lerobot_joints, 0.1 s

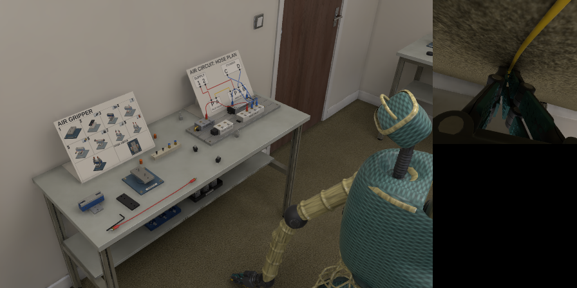R joints 49 -16 -7 43 -160 -51 -9, 700 -10 32, 84 2 -55, -2 100 0, 5. Torso joints 436. Base. Camera -25 1299 2029, 45 -69 -57, -83 -55 0
{"j1.pos": 49.0, "j2.pos": -15.9, "j3.pos": -6.6, "j4.pos": 43.1, "j5.pos": -159.9, "j6.pos": -51.4, "j7.pos": -9.0, "grip.pos": 4, "t1.pos": 436.4, "forward.pos": 0.0, "left.pos": 0.0, "turn_left.pos": 0.0}

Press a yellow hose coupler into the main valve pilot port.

{"j1.pos": 49.0, "j2.pos": -15.9, "j3.pos": -6.6, "j4.pos": 43.2, "j5.pos": -159.9, "j6.pos": -51.3, "j7.pos": -9.0, "grip.pos": 0, "t1.pos": 436.4, "forward.pos": 0.0, "left.pos": 0.0, "turn_left.pos": 0.0}
